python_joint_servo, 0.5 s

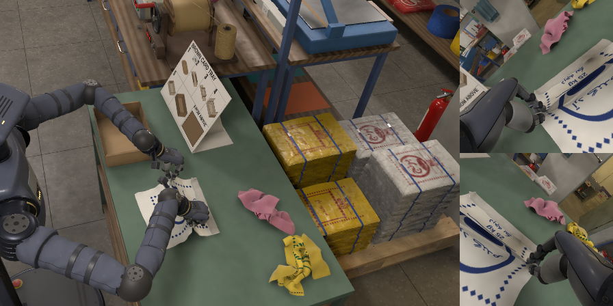R joints 83 42 -91 102 52 -65 62, 599 -147 918, -1 0 -100, 99 11 -1, 0, tips 14 36 124, 26 47 125, 8 50 125, -10 43 56, -22 42 51. L joints 80 32 -88 101 46 -75 72, 590 80 918, 0 0 -100, -100 5 0, 0, tips 15 -33 125, 25 -45 124, 8 -49 126, -10 -43 56, -22 -42 51. Torso joints 677. Base. Camera 226 -1037 2270, 33 62 -72, 93 -36 11
right.servo_j([1.444, 0.735, -1.594, 1.776, 0.903, -1.136, 1.085])
right.gripper.move(0.000)
right.move_thumb(0.014, 0.036, 0.124)
right.move_index(0.026, 0.047, 0.125)
right.move_middle(0.008, 0.050, 0.125)
right.move_ring(-0.010, 0.043, 0.056)
right.move_little(-0.022, 0.042, 0.051)
left.servo_j([1.389, 0.555, -1.532, 1.763, 0.797, -1.307, 1.253])
left.gripper.move(0.000)
left.move_thumb(0.015, -0.033, 0.125)
left.move_index(0.025, -0.045, 0.124)
left.move_middle(0.008, -0.049, 0.126)
left.move_ring(-0.010, -0.043, 0.056)
left.move_little(-0.022, -0.042, 0.051)
torso.move(0.677)
base.move(0.000, 0.000, 0.000)

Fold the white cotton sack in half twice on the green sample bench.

right.servo_j([1.633, 0.793, -1.498, 1.984, 1.174, -1.386, 1.092])
right.gripper.move(0.001)
right.move_thumb(0.018, 0.061, 0.114)
right.move_index(0.020, 0.037, 0.119)
right.move_middle(0.005, 0.039, 0.120)
right.move_ring(-0.010, 0.043, 0.055)
left.servo_j([1.563, 0.641, -1.416, 1.953, 1.109, -1.506, 1.190])
left.move_thumb(0.018, -0.058, 0.115)
left.move_index(0.020, -0.036, 0.119)
left.move_middle(0.004, -0.036, 0.119)
left.move_little(-0.021, -0.042, 0.051)
